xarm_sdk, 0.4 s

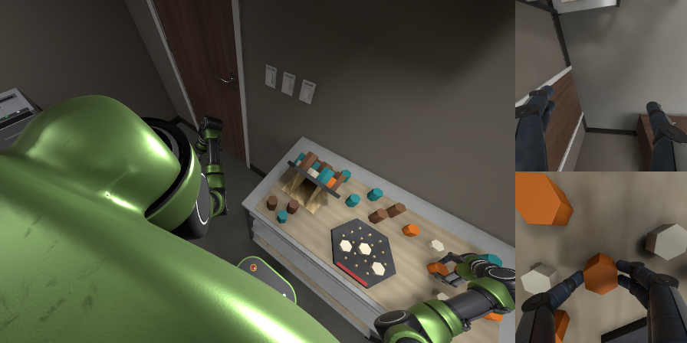R 582 -496 51, 0 0 -100, -100 -4 0, 42, tips 0 -30 145, 12 29 146, -12 28 146. L 389 621 88, 15 19 -97, -98 18 -11, 126, tips 0 75 145, 12 -74 147, -12 -74 147. Base. Camera 89 44 849, 43 34 -84, 62 -78 0
right.set_servo_cartesian([582.4, -495.9, 50.6, 179.9, -0.1, -87.5])
right.set_gripper_position(281)
right.move_thumb(0.0, -30.2, 145.1)
right.move_index(11.5, 28.7, 146.4)
right.move_middle(-11.5, 28.3, 146.5)
left.set_servo_cartesian([389.1, 620.9, 87.7, -173.4, 12.1, -99.0])
left.set_gripper_position(850)
left.move_thumb(0.0, 75.2, 145.4)
left.move_index(11.5, -74.1, 146.5)
left.move_middle(-11.5, -74.1, 146.5)
base.move(0.0, 0.0, 0.0)

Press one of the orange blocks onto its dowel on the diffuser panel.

right.set_servo_cartesian([551.2, -435.6, 80.1, 179.6, 0.2, -81.8])
right.set_gripper_position(155)
right.move_thumb(0.0, -1.5, 134.1)
right.move_index(11.5, 6.5, 139.6)
right.move_middle(-11.5, 5.9, 139.4)
left.set_servo_cartesian([389.1, 621.0, 87.7, -173.4, 12.1, -99.0])
base.move(-0.1, 0.0, 0.0)
